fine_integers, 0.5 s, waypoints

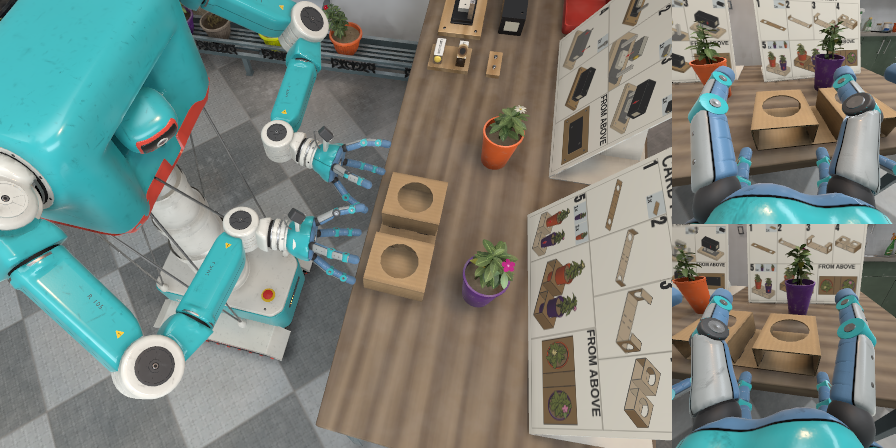R 518 -104 86, 99 13 -11, 1 -71 -70, 126, tips 0 -73 123, 73 0 123, 0 72 123, -72 0 124. L 520 51 86, 98 -15 -11, -3 -71 71, 126, tips 0 71 123, 71 0 123, 0 -71 123, -71 0 123. Base. Camera 647 -459 883, -19 43 -88, 96 26 -8
51804,-10372,8569,-18750,6397,-15931,12610,0,-7269,12321,7257,0,12348,0,7241,12340,-7198,0,12358,51967,5081,8644,18718,6219,15834,12610,0,7106,12292,7055,0,12339,0,-7079,12322,-7062,0,12326,0,0,0

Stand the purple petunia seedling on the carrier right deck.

53369,-11097,13373,-18697,6187,-15895,12610,0,-7325,12326,7307,0,12327,0,7291,12319,-7261,0,12366,53518,9585,13574,18736,6306,15895,12610,0,7275,12248,7266,0,12295,0,-7290,12278,-7267,0,12277,-1,0,-3
